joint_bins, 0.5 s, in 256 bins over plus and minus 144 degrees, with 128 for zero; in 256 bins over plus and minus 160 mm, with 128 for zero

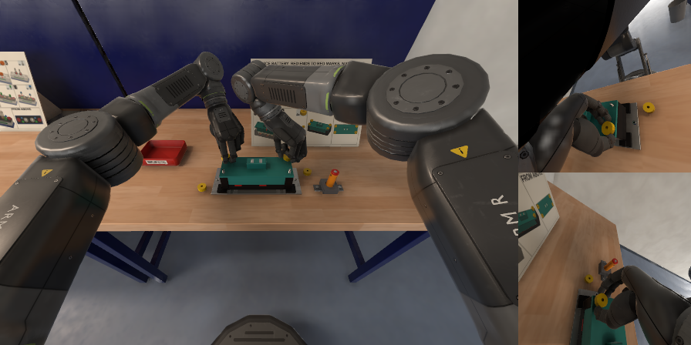R joints 122 -3 -120 52 112 -116 156, 563 -84 84, 0 0 -100, -38 -93 0, 23, tips 15 27 124, 24 64 126, 6 64 125, -10 40 66, -21 39 60. L joints 107 9 -90 36 127 -115 -113, 562 100 84, 0 0 -100, 87 50 0, 24, tips 15 -26 124, 24 -64 125, 6 -66 125, -10 -41 66, -21 -39 60. Torso joints 180. Base. Head 0 36. Camera 167 1 413, 70 0 -71, 0 -100 0

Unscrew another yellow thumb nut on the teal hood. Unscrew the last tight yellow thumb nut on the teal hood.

132 133 129 145 118 137 113 9 129 142 123 127 122 125 127 123 125 128 128 126 129 128 126 128 140 129 146 131 147 155 58 128 131 128 128 128 128 128 133 128 128 128 128 128 128 128 128 128 128 128 128 128
